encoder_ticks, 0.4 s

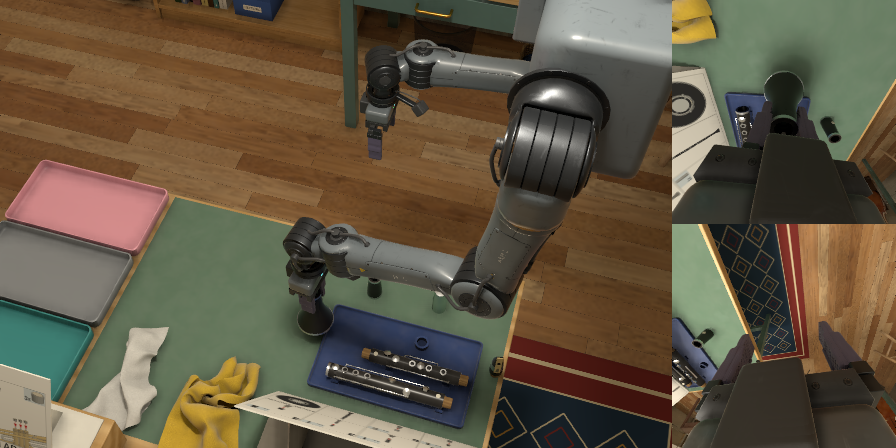R joints -7 0 1 97 -23 -90 23, 385 -219 210, 0 0 -100, 0 -100 0, 94. L joints 2 -1 -11 75 1 -77 3, 417 171 125, 0 0 -100, -12 -99 0, 34. Torso joints 744. Base. Camera 53 967 1592, 21 -55 -81, -95 -31 -4
1969,2046,2056,3156,1781,1019,2306,94,2066,2042,1922,2899,2056,1177,2086,34,744,0,0,2048

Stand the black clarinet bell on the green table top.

1969,2045,2057,3156,1781,1019,2306,94,2125,2053,1927,2831,1949,1189,1979,0,744,0,0,2048
